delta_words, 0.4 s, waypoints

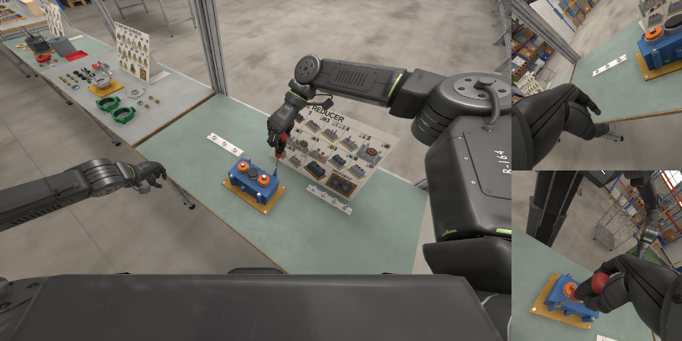R 78 402 380, 0 100 0, -76 0 -65, 27, tips 13 19 105, 20 59 106, 6 59 105, -9 34 55, -18 33 50. L -322 508 296, 0 100 0, -17 0 -99, 10, tips 13 -24 105, 13 -56 106, 5 -37 62, -9 -34 55, -18 -33 50. Base. Head 0 56. Camera 1550, 0 83 56, 100 0 0

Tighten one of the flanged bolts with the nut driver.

R right 1 down 1 cw 36 close 19t502524492i499488497m499490497r500500497l501500498 L right 1 close 1t500500500i500500500m500501499r500500500l500500500 B500500500 E499500
